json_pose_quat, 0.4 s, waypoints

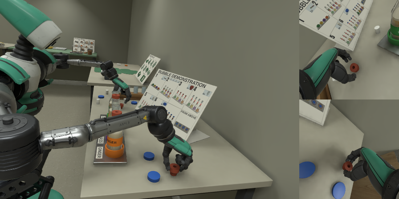R 644 -333 834, 0 0 -100, 100 0 0, 27, tips 15 26 124, 24 67 125, 6 68 125, -10 40 61, -21 40 55. L 523 282 856, 0 0 -100, -94 34 0, 49, tips 15 -15 124, 24 -78 125, 6 -79 125, -10 -40 66, -21 -39 59. Base. Camera 385 -835 1231, 26 92 -30, 96 -24 12
{"right": {"position": [0.644, -0.333, 0.834], "rotation": [0.001, -0.706, -0.708, -0.001], "gripper": 0.027, "thumb": [0.015, 0.026, 0.124], "index": [0.024, 0.067, 0.125], "middle": [0.006, 0.068, 0.125], "ring": [-0.010, 0.040, 0.061], "little": [-0.021, 0.040, 0.055]}, "left": {"position": [0.523, 0.282, 0.856], "rotation": [0.000, 0.574, -0.819, -0.001], "gripper": 0.049, "thumb": [0.015, -0.015, 0.124], "index": [0.024, -0.078, 0.125], "middle": [0.006, -0.079, 0.125], "ring": [-0.010, -0.040, 0.066], "little": [-0.021, -0.039, 0.059]}, "base": [0.000, 0.000, 0.000]}

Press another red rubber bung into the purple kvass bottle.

{"right": {"position": [0.643, -0.333, 0.857], "gripper": 0.012, "thumb": [0.018, 0.048, 0.118], "index": [0.022, 0.056, 0.122], "middle": [0.005, 0.057, 0.121], "ring": [-0.010, 0.041, 0.058], "little": [-0.021, 0.041, 0.052]}, "left": {"index": [0.024, -0.079, 0.125], "little": [-0.021, -0.039, 0.060]}}
